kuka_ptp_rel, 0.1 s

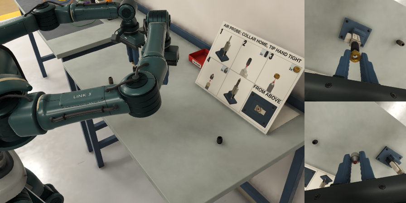R joints 98 42 -88 85 -84 97 -171, 519 -230 258, 0 0 -100, -57 82 0, 18. L joints 93 -1 -90 46 93 -92 47, 577 -1 215, 0 0 -100, 0 100 0, 21. Torso joints 468. Base. Camera -33 -880 850, 48 62 -62, 75 -66 -7

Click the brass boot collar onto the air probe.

R: GRIP(0.0)
L: PTP_REL {A1 -0.14, A2 0.08, A3 -0.03, A4 0.10, A5 -0.08, A6 0.12, A7 0.02}
L: GRIP(0.2)
